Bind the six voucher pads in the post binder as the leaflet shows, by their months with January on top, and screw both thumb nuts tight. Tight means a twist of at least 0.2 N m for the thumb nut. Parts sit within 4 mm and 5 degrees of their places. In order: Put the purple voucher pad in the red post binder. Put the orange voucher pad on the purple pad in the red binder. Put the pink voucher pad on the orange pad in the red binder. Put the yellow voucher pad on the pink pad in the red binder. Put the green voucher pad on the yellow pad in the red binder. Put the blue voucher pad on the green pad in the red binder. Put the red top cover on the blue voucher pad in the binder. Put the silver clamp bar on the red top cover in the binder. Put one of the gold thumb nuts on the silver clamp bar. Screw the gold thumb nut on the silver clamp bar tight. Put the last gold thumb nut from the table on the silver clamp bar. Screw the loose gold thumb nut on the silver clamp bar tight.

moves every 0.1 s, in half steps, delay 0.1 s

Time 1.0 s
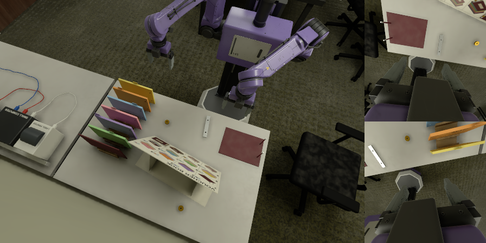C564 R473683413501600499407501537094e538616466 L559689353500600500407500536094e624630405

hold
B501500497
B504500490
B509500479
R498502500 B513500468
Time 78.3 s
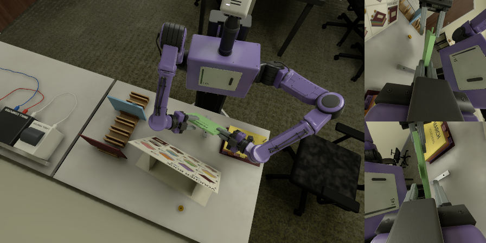C564 R517715350579555526471572436042e490622391 L542719341427527563530430565010e646664344

R427464489491498509500e482488521 L524500496508496499500
R394466498485494515500e486486527 L555500488516490495500
R372480517478492520500e494486528 L592502481527484490500
R359498538476490524500e498488526 L622504471537476487500
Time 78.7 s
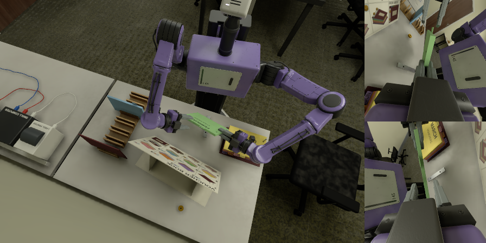C564 R506710348577559524469568433042e487621393 L545719341426526562527427563010e649665346

R354506551476490526500e500490522 L645506469543472485500
R353510557478490526500e499492516 L655508467545470485500
R353510561480490527500e495494514 L659512470547470483500
R353510561480490527500e493496512 L655520471547470485500
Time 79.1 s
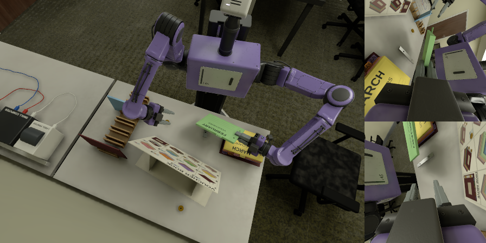C564 R483710355567572519465553423042e487619397 L568720335419520555512413548010e663669358

R355508565480490529500e489496513 L648532473547470485500
R357504568478490528500e500500500 L630538478543470487500
R356500570478492530500e503504490 L608540482539474489500
R356500572478492530500e506510474 L581538488533478490500
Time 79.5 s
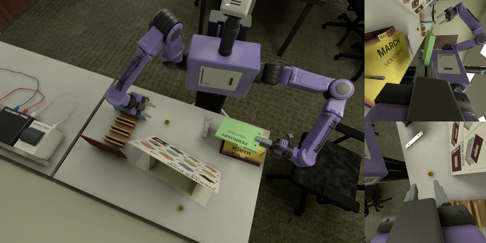C564 R458712365555583512462538416042e484618399 L592724331412514544497403525010e674678373

R356500574478492532500e492510477 L555536490529482492500
R360504574478490532500e484514471 L533532494523486494500
R366510570478490532500e469512482 L516528497514490497500
R389518560478490528500e467508492 L508522501
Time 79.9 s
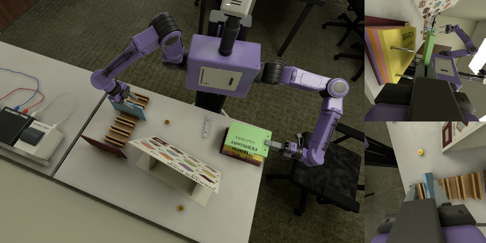C564 R435712376540591502461520410042e483619396 L604730329408513536489401507010e678686380

R421522542482492525500
R454520525487494519500
hold
hold
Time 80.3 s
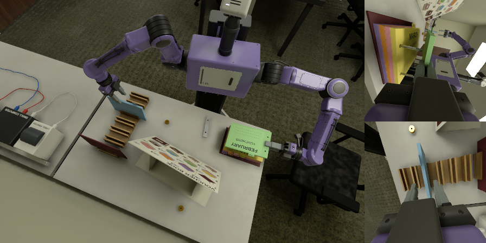C564 R419715384528596493463504407042e478620396 L605733329407512534488401504010e677686380

R498500502
hold
hold
hold
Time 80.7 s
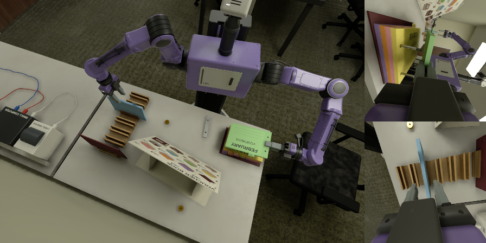C564 R419715385525596492464502407042e478620396 L605733329407512534488401504010e677686380

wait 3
L498498502502500502500
L498496502
hold
hold
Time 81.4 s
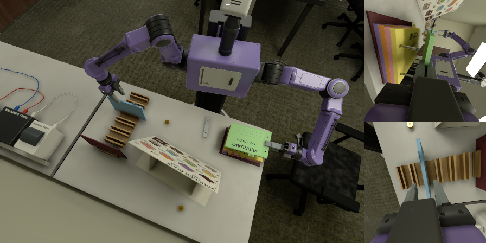C564 R419715385525597492464502407042e478620396 L605733329407512534489401504010e677686380

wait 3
L502502502
L502506502
L502510500
L500512500500500500500
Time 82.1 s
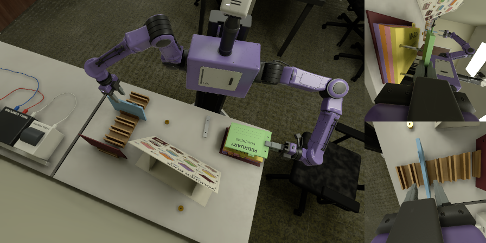C564 R419715385525597492464502407042e478620396 L605734329407512534489401504010e677686380

L498514500
L498514502
R500500500 L498512502
L498512502
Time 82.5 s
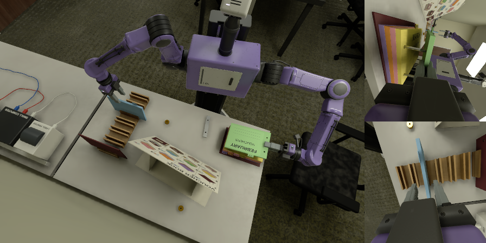C564 R419715385525597492464502407042e478620396 L605736329407513534488401504010e676683377

L498512502
L498512502
L498512502
L496512502
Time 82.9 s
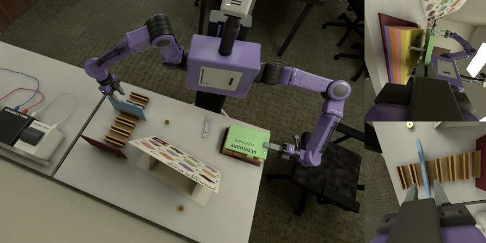C564 R419715385525597492464502407042e478620396 L605738329407512534488401504010e675682375

L498514502
L498514502502500504500
L498512502
L498512502504500506500
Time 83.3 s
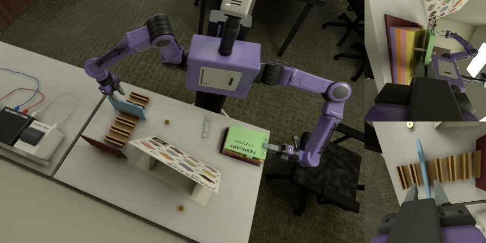C564 R419715385525597492464502407042e478620396 L605741329407512534489401504010e674681372

L498510502504500506500
L498512502504500506500
hold
L498504502500500504515
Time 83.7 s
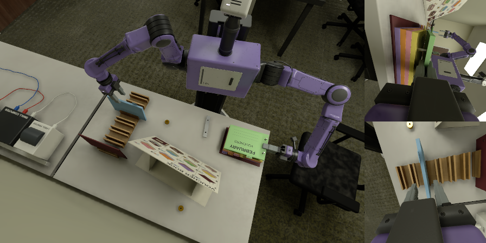C564 R419715385525597492464502407042e478620396 L605743329407509534491400502010e673681369

L498500502500500502504
hold
hold
hold
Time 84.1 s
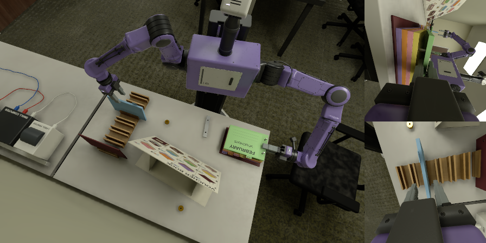C564 R419715385525597492464502407042e478620396 L605743329406508535493400502014e672681368

hold
R500508500 L508498497
R502520498 L517498493
R506538498 L529498488
R510550497 L535498487
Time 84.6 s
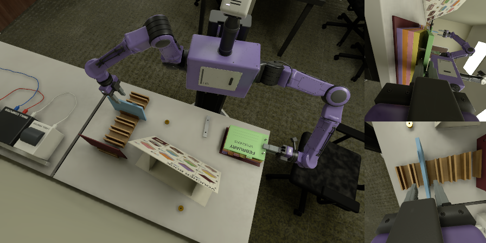C564 R419717385525596492464502407042e478621395 L606743328406507535493400502014e672681368

R510548497e487512481 L541496485
R508538499500500500460 L541492487498502502500
R504522498500500500460 L533478490492506503500
R504510500500500500460 L520458499483512509500
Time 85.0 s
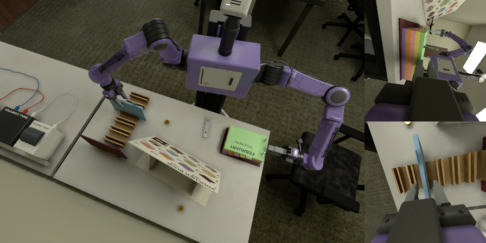C564 R420724384525596492464502407025e475622393 L613742326407507535493400503014e672681368

R502504500 L491430511475520512500
L460414523471526516500
L428410531469528518500
R500502500 L403420533471526516504
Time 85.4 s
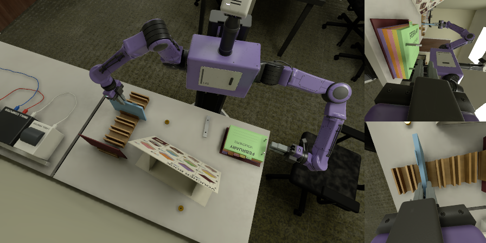C564 R420725384525596492464502407009e475622393 L611731328410507544501401517014e673680371

R500488500 L381436531471524514500
R502470500 L368452526473522512510
R514438497506504494500 L358466524471520510500
R533418490513508487500e545488509 L352476523471518510509
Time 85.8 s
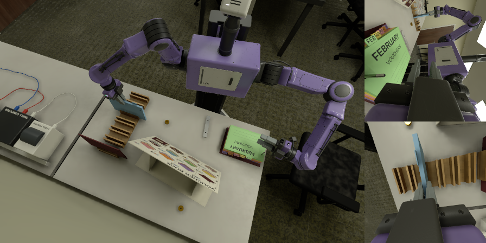C564 R420723384525596492464502407009e476622393 L591721332417508555512406532027e672676369

R574422475524512478500e558494500 L350484523471516510500
R613442464532516468500e563500491 L348490523471514510506
R640466450535514464500e561504490 L348494523471512510500
R648484445533514462500e553504494 L346496523471512510500
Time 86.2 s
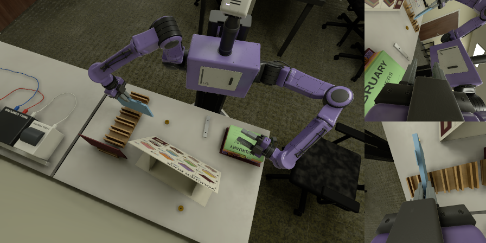C564 R433711380537593503459519411010e485621394 L566718336422513562521414546042e661669356

R651498443531514462500e539504493 L344496527471512510500
R651508441529514462500e525504492 L343498529471510510500
R651518441527514462500e513506489 L345498529471508510500
R651524441527514462500e501508488 L354500525471506510500
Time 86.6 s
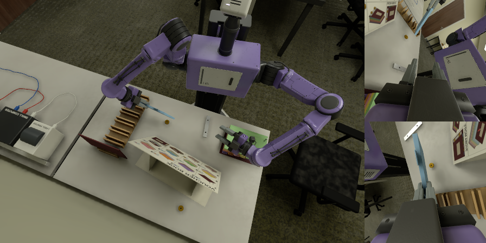C564 R458711370555582515458542420009e493621393 L541717340426520565530424557042e646665344

R644524444527514464500e491508485 L382500519477506510500
R634522450525514466500e483510483 L415500516483504507500
R605516462518512471500e483508483 L451500508
R576510474514508479500 L478500504496498502500
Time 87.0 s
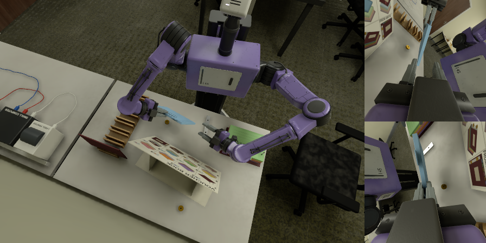C564 R481715361572567521463562431009e493623390 L522717343428524565536433565042e631664337

R543504485
L498500500
hold
hold
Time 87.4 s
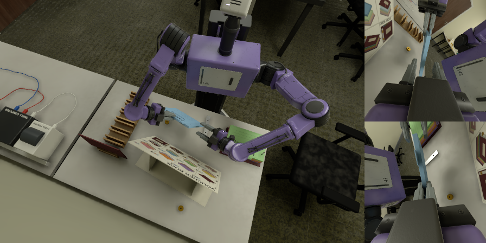C564 R489716359576561522465567434009e492624388 L520717344428525564536434566042e629664336

R500498500500500498500
hold
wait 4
L502502500
hold
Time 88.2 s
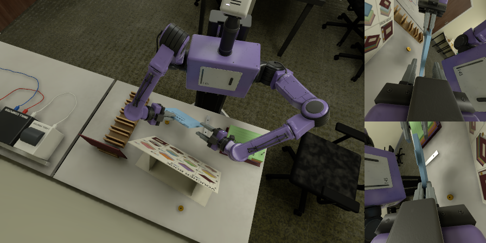C564 R489716359576561522465567434009e491624388 L520717344427525564536434566042e629664336

hold
L494504506
L487510511498500500500
L474516524
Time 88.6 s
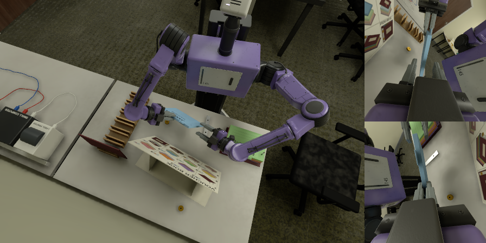C564 R489716359576561522465567434009e491624388 L520718344427525564536434566042e629664336

L466518532
L465516534
L472512526
L483508515
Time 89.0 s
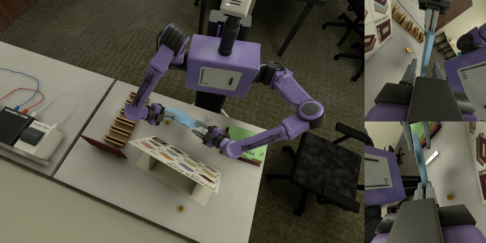C564 R489716359576561522465567434009e491624388 L515720349428525564536434566042e625665335

hold
hold
L500500502500500500460
L500500502500500500460
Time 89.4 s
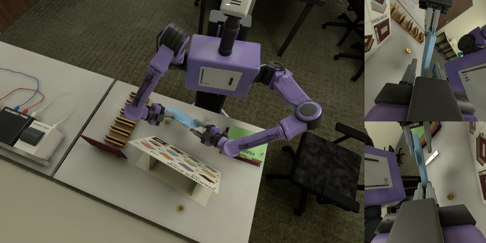C564 R489716359576561522465567434009e491624388 L513721350427525564536434566042e624666334

L500500502500500500462
R500498502500500498500
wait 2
R500500500500500498533
hold
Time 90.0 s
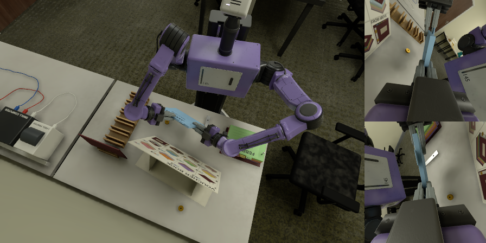C564 R489716359576561522465567434009e491624388 L513721350428525564536434566010e624666334

hold
hold
hold
hold
R500498500
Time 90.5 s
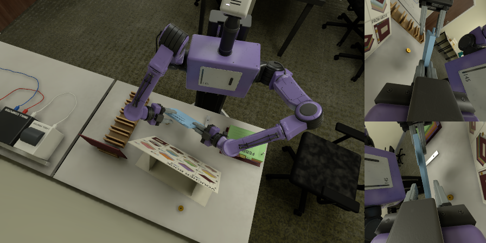C564 R489716359577560522466567435042e491624388 L513721350428526564535434567010e623666334

R490490497
R473478492500500502500 L504498498
R441462484496498506500 L518498495504498500500
R410452475489496511500e469494510 L539498489508496497500
R380458467483492519500e466502497 L576496478517492493500
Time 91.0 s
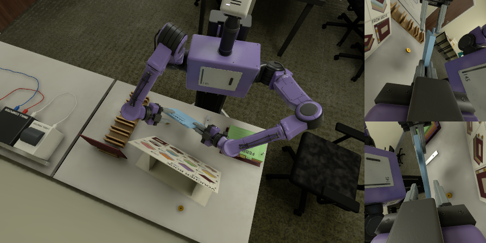C564 R485713358576561522465567434042e489623389 L514721350428526564535434566010e624666335

R360474462478490524500e461512483 L611494468525488490500
R349490455476488528500e454522473 L639494460531484488500
R345498450476490530500e446528468 L655494459535482487500
R343502450476490530500e442534466 L661496460537482487500
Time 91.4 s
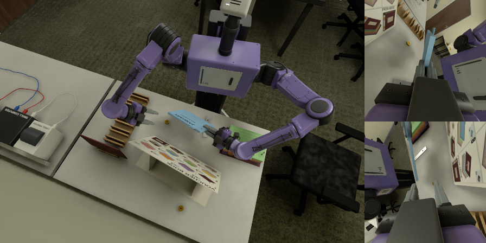C564 R463708351568572518462555425042e482624388 L529721345425523562527425561010e637665339

R341506450476490530500e440538468 L661496462537480487500
R341508448476490530500e436542467 L661498464535480487500
R342510446476490532500e432546471 L659500464535478487500
R342510444473490534500e430550475 L659504464535478487500
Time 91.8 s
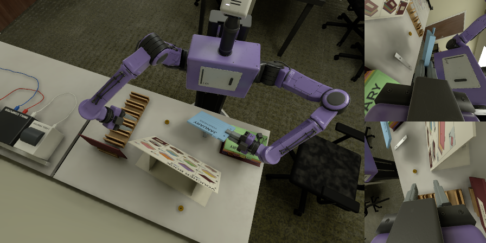C564 R437708343554583511459537417042e471630382 L556720338419517557514413547010e656666352

R342510444473488534500e429556479 L659510466535476487500
R346512444473488534500e429560481 L655522469535474487500
R357516449474488532500e433560485 L646532475535474487500
R389522460478490528500 L624540479533476488500
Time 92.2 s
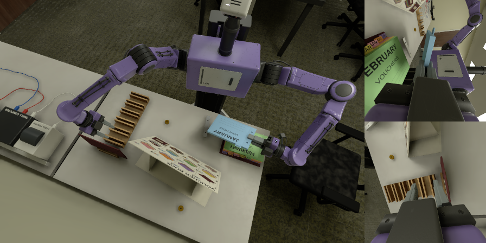C564 R411710333538593501460518410042e459639379 L583722333413515548501405530010e670672367

R426524470482490521500 L601542483531478492500
R461518481489494513500 L573540487527480494500
L551536492525484494500
L528532496518488495500e507520515
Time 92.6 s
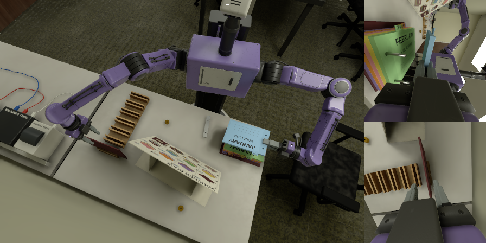C564 R396713328526596493464503407042e452646377 L601728329408512538492401512010e677682378

L512528499e500496494
Le497492490
L500508500
hold
